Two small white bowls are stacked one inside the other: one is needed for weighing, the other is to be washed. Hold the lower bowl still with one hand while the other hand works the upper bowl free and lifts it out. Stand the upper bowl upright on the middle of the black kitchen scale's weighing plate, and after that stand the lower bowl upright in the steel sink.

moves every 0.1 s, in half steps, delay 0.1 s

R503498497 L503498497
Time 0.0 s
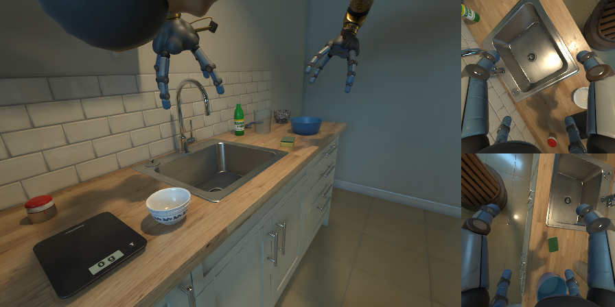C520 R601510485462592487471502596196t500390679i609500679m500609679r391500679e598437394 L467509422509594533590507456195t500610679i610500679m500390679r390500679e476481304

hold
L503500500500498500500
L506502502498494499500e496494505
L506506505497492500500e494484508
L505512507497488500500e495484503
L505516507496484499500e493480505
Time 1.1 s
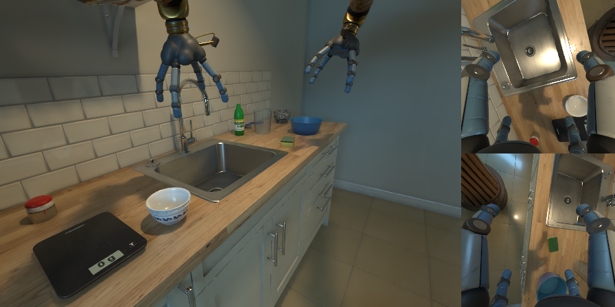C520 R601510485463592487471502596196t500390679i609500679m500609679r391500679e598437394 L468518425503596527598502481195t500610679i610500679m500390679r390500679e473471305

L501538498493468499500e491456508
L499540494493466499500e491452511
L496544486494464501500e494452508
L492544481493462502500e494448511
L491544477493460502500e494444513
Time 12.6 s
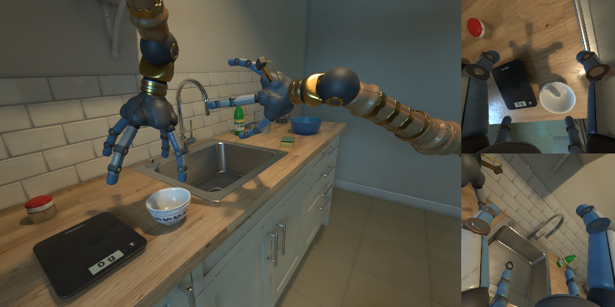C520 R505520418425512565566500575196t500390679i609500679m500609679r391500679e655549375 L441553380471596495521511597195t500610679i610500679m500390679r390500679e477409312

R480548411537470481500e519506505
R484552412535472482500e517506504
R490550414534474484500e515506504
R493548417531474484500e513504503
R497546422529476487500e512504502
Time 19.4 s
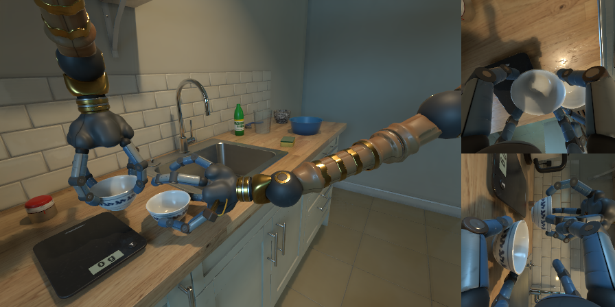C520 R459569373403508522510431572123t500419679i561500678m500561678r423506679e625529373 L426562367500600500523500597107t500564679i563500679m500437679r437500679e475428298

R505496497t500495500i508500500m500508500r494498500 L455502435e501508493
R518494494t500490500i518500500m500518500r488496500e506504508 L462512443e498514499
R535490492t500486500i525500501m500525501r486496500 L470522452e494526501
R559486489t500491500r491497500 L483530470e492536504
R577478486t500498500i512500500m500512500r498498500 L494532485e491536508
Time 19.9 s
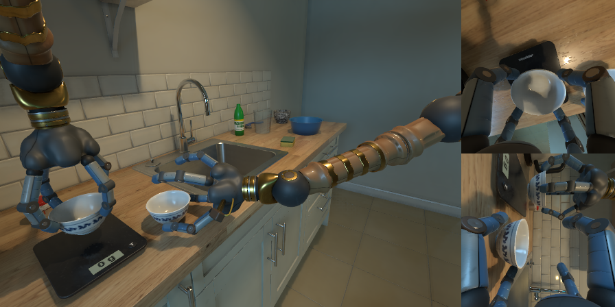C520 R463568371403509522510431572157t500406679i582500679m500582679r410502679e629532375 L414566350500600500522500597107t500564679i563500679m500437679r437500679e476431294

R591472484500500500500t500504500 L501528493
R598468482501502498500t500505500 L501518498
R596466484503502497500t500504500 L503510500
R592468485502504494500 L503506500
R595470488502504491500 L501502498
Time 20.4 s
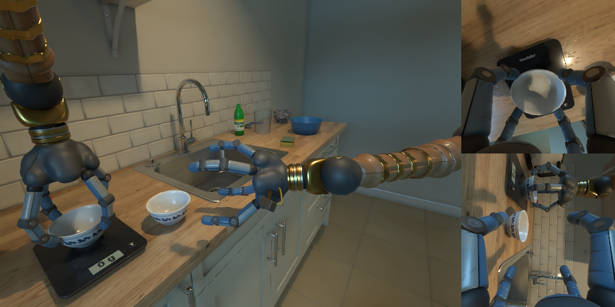C520 R489561367403512522508430571161t500410679i589500679m500589679r410500679e655548378 L413573350500600500522500597107t500564679i563500679m500437679r437500679e474436295

R595474488502504491500e579532480
R590476491502504494500
R582480492502504494500
R568484494502504494500
R548488495501504496500
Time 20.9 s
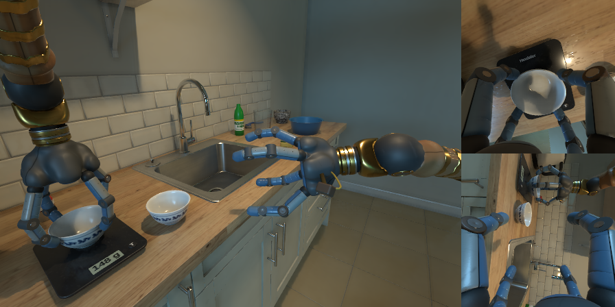C520 R511555365405519525504429570160t500410679i589500679m500590679r410500679e678557369 L413573350500600500522500597107t500564679i563500679m500438679r437500679e474437295

R535492498501504496500
R533494498
R533492498e526510431
R531490497501502498500e524508398 Li491501499m501507499
R537490496500502497500e523500381
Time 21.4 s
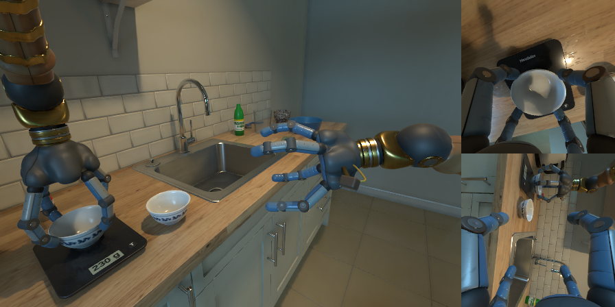C520 R521552364406522527503428570160t500410679i590500679m500590679r410500679e688561353 L413573350500600500522500597107t500564679i563500679m500438679r437500679e474437295

R544490497500502497500e527494392
R538496495e523494431
R519496502e506498477
R506498502
hold
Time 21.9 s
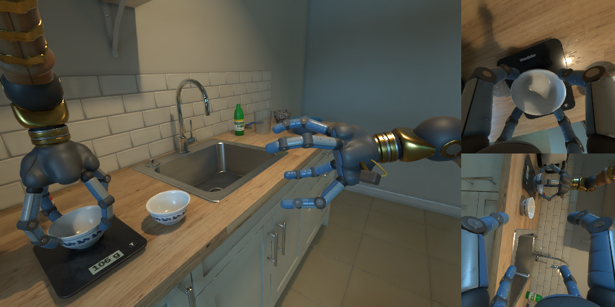C520 R528550364407524527502428570160t500410679i590500679m500590679r410500679e694560330 L413573349499600500522500597107t500564679i564500679m500438679r437500679e474437295

L503498500
hold
Lt500496500i493500499m500506499r506500499
L503498500t500499500i498500500m500502500r502500500
Lt500501500i501500500m500499500r499500500
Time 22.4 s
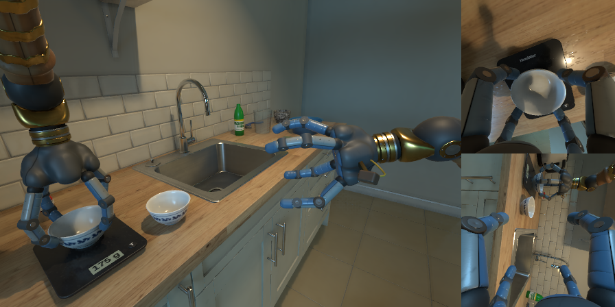C520 R528550364407524528502428570160t500410679i590500679m500590679r410500679e693560329 L413573350499600500522500597107t500564679i564500679m501438679r437500679e474437295

Lt500501500i501500500r499500500
Lt500502500i502500500m500498500r498500500
Lt500502500i502500500m500497500r497500500
Lt500506500i506500500m500493500r493500500
Lt500510500i511500500m500488500r488500500
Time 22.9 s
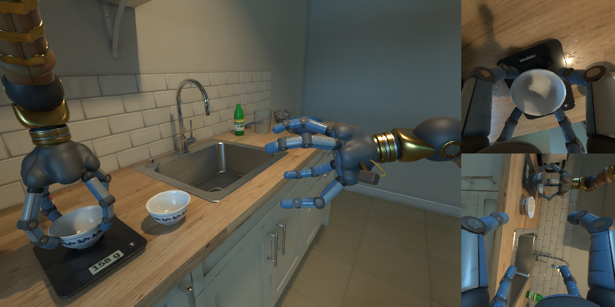C520 R528550364407524528502428570160t500410679i590500679m500590679r410500679e693560329 L413573350499600500522500597113t500567679i566500679m501435679r435500679e474437295

Lt500511500i512500500m500488500r488500500
hold
hold
hold
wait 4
L503494500
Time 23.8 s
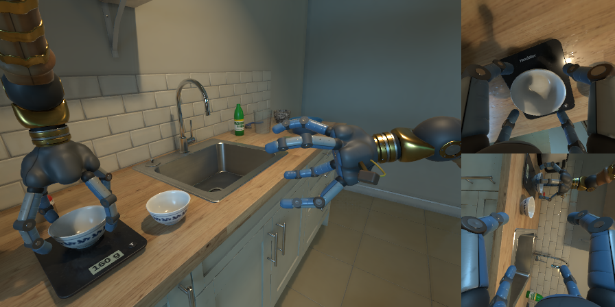C520 R528550364407524528502428570160t500410679i590500679m500590679r410500679e693560329 L413573350499600500522500597137t500579679i579500679m501422679r422500679e474437295

L504478498
L508456499
L525434510e508448499
L547424521e512426507
L571442533499504504500e514418517
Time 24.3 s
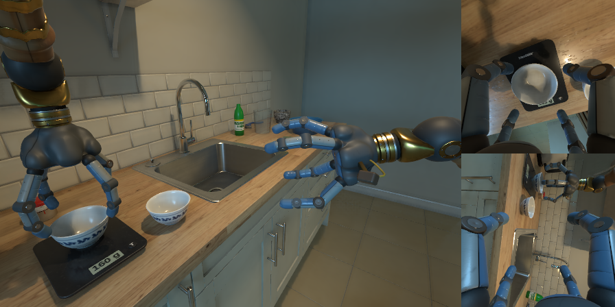C520 R528550364407524528502428570160t500410679i590500679m500590679r410500679e693560329 L417563351499600500522500597137t500579679i579500679m501422679r422500679e476429294

L589468543497510510500t500497500i497500500m499503500r503500500e513424529
L598484547494514513500t500491500i492500500m499509500r509500500e508440538
L600496546492516516500t500488500i488500500m500512500r512500500e504462529
L598508545493516518500t500488500i488500500m500512500r512500500e497480539
L599518543493516518500t500489500i488500500m500512500r512500500e488506534
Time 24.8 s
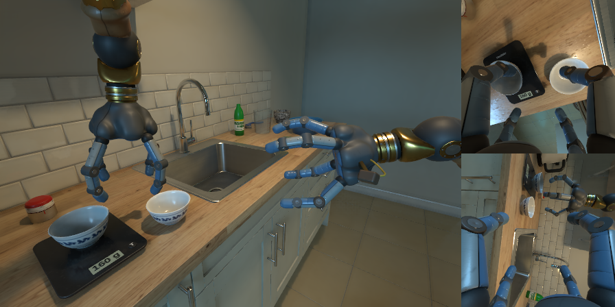C520 R528550364407524528503428570160t500410679i590500679m500590679r410500679e693560329 L439556362488599497531507595122t500571679i572500679m500429679r429500679e479409302

L601524544490516518500t500488500i488500500m500512500r512500500e478538526
L595526545490516518500t500488500i488500500m500512500r512500500e474550538
L585530542492514516500t500488500i488500500m500512500r512500500
L576534537493512512500t500488500i488500500m500512500r512500500
L556530526495508509500t500488500i488500500m500512500r512500500
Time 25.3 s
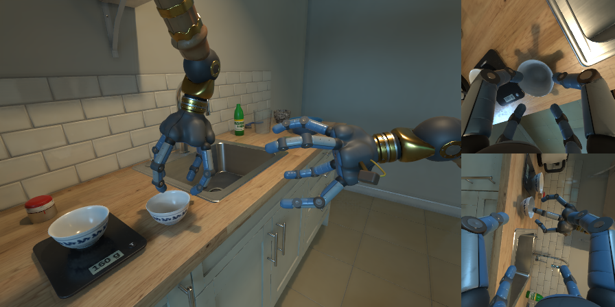C520 R528550364407524528502428570160t500410679i590500679m500590679r410500679e693560330 L466565374469595492544522587083t500551679i553500679m500448679r448500679e474416313

L537520515498504506500t500488500i488500500m500512500r512500500
L519508505t500488500i487500500m500512500r512500500
L507500498t500495500i487500500m500511500r512500500
L503498497t500495500i494500500m500505500r505500500
Lt500499500
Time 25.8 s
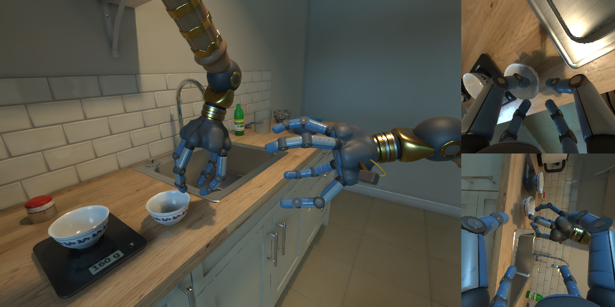C520 R528550364407524528502428570160t500410679i590500679m500590679r410500679e693560330 L472568378465593491545525586051t500535679i535500679m500465679r465500679e471424320

Lt500495499i496500498m500504498r504500498
Lt500498500i498500500m500502500r502500500
L500506497499500502500t500496498i494500498m500506498r506500498
L495522493t500492496i487500495m500512495r512500495
L492534491t500500501i500500501m500500501r500500501
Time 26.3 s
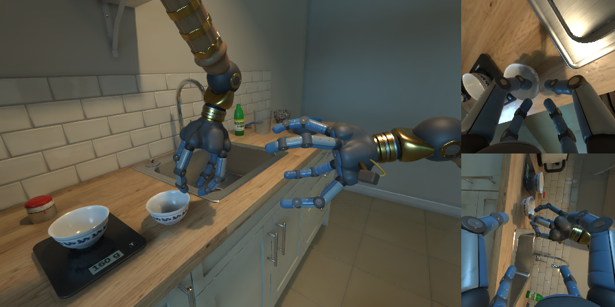C520 R528550364407524528502428570160t500410679i590500679m500590679r410500679e693560330 L472569378465593491545525586043t500531678i531500678m500468678r468500678e471425320

L489540491t500503502i504500502
L491536492t500501502i502500503m500498503r498500503
L494526495t500496501i497500501m500503501r503500501
L497516497t500495500r505500500
Lt500495500i495500500m500505500r505500500
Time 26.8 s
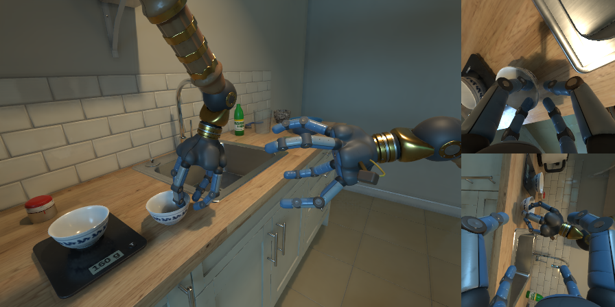C520 R528550364407524528502428570160t500410679i590500679m500590679r410500679e693560330 L469580376465593490545526586035t500528679i527500679m500472679r473500679e469434320

Lt500495500i494500500m500505500r505500500
Lt500495500m500505500r505500500
Lt500495500i494500500m500505500r505500500
Lt500495500i494500500m500505500r505500500
Lt500495500i494500500m500506500r506500500
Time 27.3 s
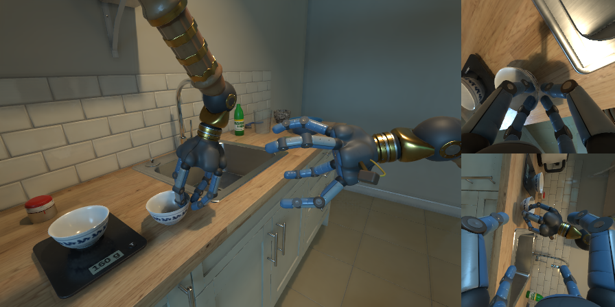C520 R528550364407524528502428570160t500410679i590500679m500590679r410500679e693560330 L469580376465593491545526586022t500520679i520500679m500479679r479500679e469434320

Lt500495500i494500500m500506500r506500500
Lt500495499i493500499m500506499r506500499
Lt500495500i493500499m500507499r506500499
Lt500499500i498500499m500507499r504500500
Lr501500500
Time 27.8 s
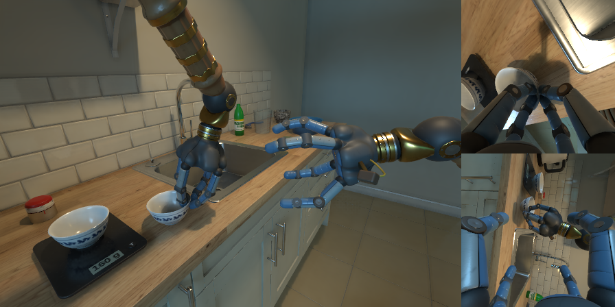C520 R528550364407524528502428570160t500410679i590500679m500590679r410500679e693560330 L469580376465593491545526586009t500514679i514500680m501486680r486500680e469434320

Lm499507499
L503490500t500495497i492500496m499507496r508500496
L503478503503500500500t500486492i479500488m499519488r521499488
L503462513503502500500t500478486i468500479m499529478r532499478
L504448527504506501500t500477485i466500475m499533475r534499475
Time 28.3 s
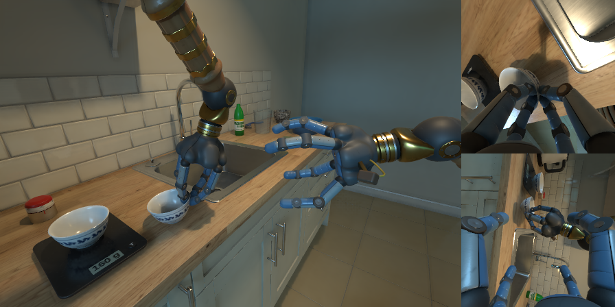C520 R528550364407524528502428570160t500410679i590500679m500590679r410500679e693560330 L469577377465593492545525586003t500512678i513500679m501489679r488501679e469433319

L505450551504512501500t500479486i466501475
L508468579503518503500
L507482599503522503500t500480487r533498476e494514552
L507490607503524503500e492534545
L506494606503526505500e494530555
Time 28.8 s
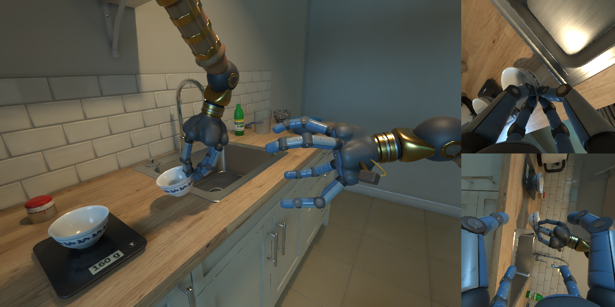C520 R528550364407524528502428570160t500410679i590500679m500590679r410500679e693560330 L470568397463593500558523578001t500511678i512499679m501490679r488501679e470427328

L510496604503528505500
L510494604502528507500e499532561
L507498604501526506500e498546553
L504506602496524505500e502540567
L505516600495522503500e509532583
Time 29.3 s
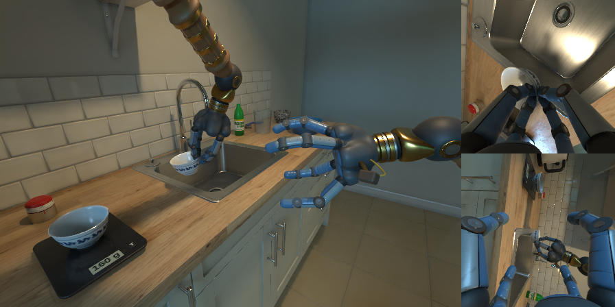C520 R528550364407524528502428570160t500410679i590500679m500590679r410500679e693560329 L471568427461592510575525561001t500511678i512499679m501490679r488501679e469436344

L508534597495518503500i466503475r532498477e514542590
L510554586497510503500e516556581
Re498498506 L508574566500506503500e516570568
L504594542
L501600521
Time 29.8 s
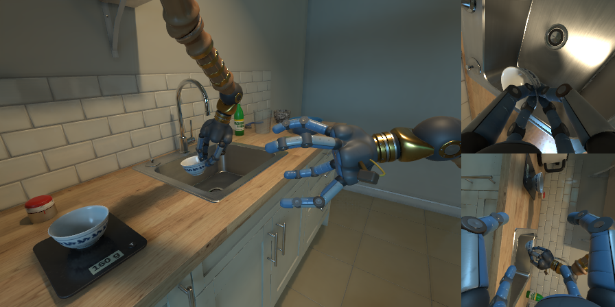C520 R528550364407524528503428570160t500410679i590500679m500590679r410500679e693561330 L472584451461591510581529551001t500511678i512499679m501490679r488501679e473449367

L502604507
L501596498e514596501
L501590493e514602483
L498578493m498532476r532497477e516582490
L498562496
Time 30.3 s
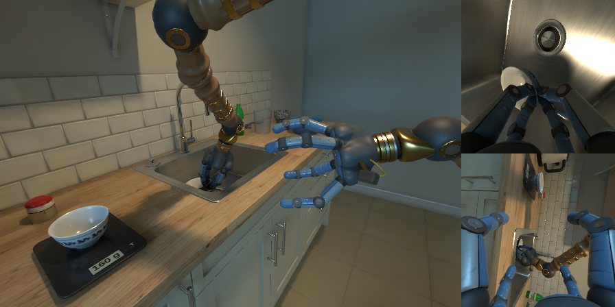C520 R528550364407524528502428570160t500410679i590500679m500590679r410500679e693560329 L472612453461591510581529551001t500511678i512499679m501490679r488501679e478474372

L501544496
L503528497
L501518498
L504512498
L503508497t500481488i466504475r532496477
